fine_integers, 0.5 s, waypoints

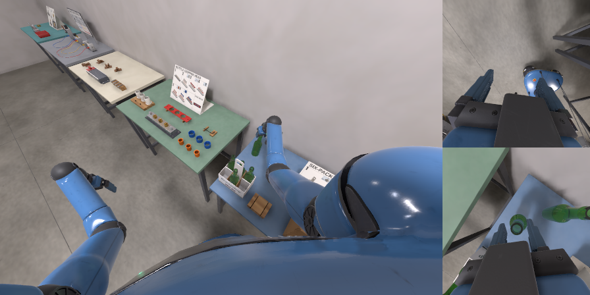R 663 -467 229, 40 -7 -91, -18 -98 0, 45. L 521 481 253, 0 0 -100, 0 -100 0, 94. Base. Head -16 54. Camera 102 -20 988, 57 -17 -80, -28 -96 0
66314,-46740,22889,30242,-2772,6384,4462,52104,48104,25256,31413,1,-13,9400,0,0,0,-2847,9349

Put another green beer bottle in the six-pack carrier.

66308,-46802,21695,30179,-2781,6453,0,52082,48064,25293,31426,-5,-4,9400,-2,-1,3,-2847,9349
